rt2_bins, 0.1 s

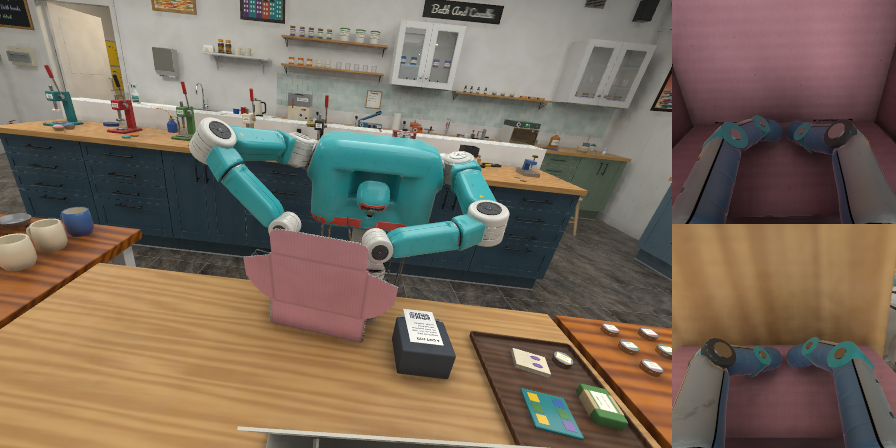R 376 -239 830, 0 1 -100, -59 81 1, 12, tips 0 -12 118, 13 0 119, 0 13 119, -13 0 119. L 420 0 831, -1 1 -100, -82 -57 0, 10, tips 0 12 122, 11 0 123, 0 -12 122, -12 0 123. Base. Camera 1080 -94 1387, -91 -2 -41, -6 99 9

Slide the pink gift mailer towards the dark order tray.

0 128 128 127 128 128 128 255 128 128 128 128 128 128 128 128 128 128 128 128 128 128 127 128 128 128 254 128 128 128 128 128 128 128 128 128 128 128 128 128 128 128
